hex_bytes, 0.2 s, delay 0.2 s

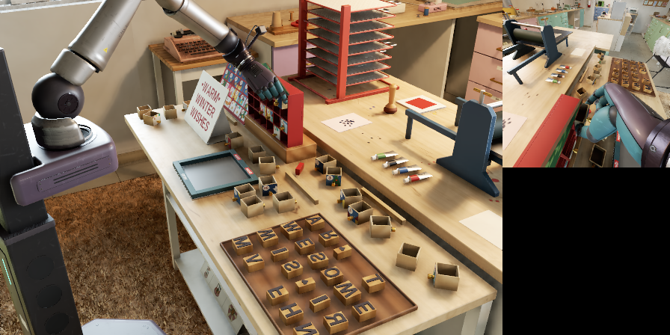R 72 573 1463, 49 84 22, 42 -1 -91, 26, tips 15 18 124, 15 72 125, 7 45 62, -10 42 56, -22 42 51. Base. Camera 788, -1 49 87, 100 3 0

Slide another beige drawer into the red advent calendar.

7F8806804800800800A757FE7BD8018008458018007FE8108027F880E800800800800800800
